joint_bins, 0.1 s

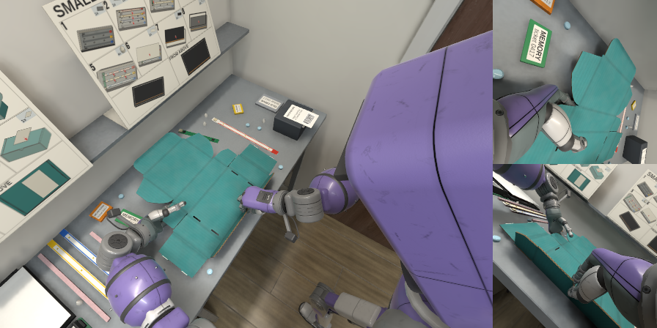R joints 50 39 -58 132 -1 -77 53, 445 -59 899, 31 3 -95, 91 27 30, 0, tips 15 39 124, 20 53 126, 4 51 124, -13 48 121. L joints 74 18 -30 47 86 -77 59, 612 60 910, -25 -96 -12, -54 4 84, 50, tips 15 -15 124, 21 -80 126, 4 -79 125, -12 -79 121. Torso joints 448. Base. Camera 253 192 1620, 34 -44 -83, -79 -62 0

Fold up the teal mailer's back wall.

128 128 128 128 127 128 128 0 128 127 128 128 129 128 128 129 128 128 128 128 128 128 128 128 128 128 128 132 128 128 128 128 128 128 128 128 128 127 127 128 128 128 128 128
